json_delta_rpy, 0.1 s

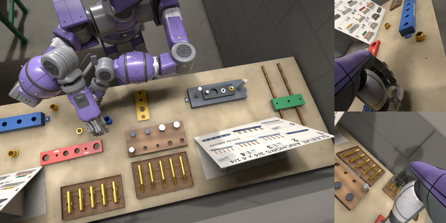R 480 -227 249, 0 0 -100, 100 0 0, 96, tips 15 -12 123, 21 106 124, 4 106 125, -13 107 122. L 350 -253 72, 0 0 -100, -31 95 0, 29, tips 15 -23 125, 24 -67 126, 6 -67 125, -10 -42 57. Base. Camera 748 -120 920, -27 16 -95, 41 91 4

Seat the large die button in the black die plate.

{"left": {"position": {"x": 1.3, "y": 7.7, "z": 15.1}, "rotation": {"roll": -0.1, "pitch": -0.1, "yaw": 0.5}, "grip": 0.15}}
